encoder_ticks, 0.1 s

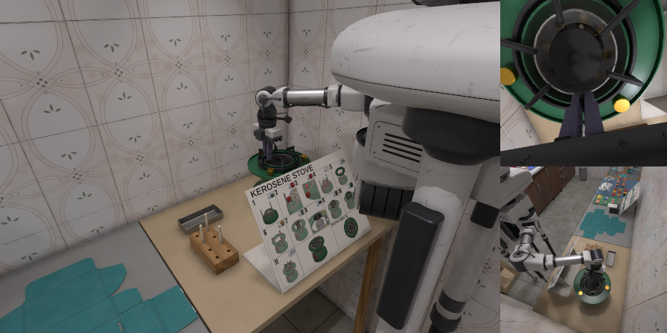R joints 61 103 -94 91 -76 86 -61, 771 -146 218, 0 1 -100, -100 1 0, 5. Torso joints 659. Base. Camera 21 462 671, 73 -51 -45, -59 -80 -5
2744,3224,978,3084,1180,3023,1358,5,659,0,0,2048

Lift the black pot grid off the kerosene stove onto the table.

2745,3245,996,3079,1197,3043,1356,0,659,0,0,2048
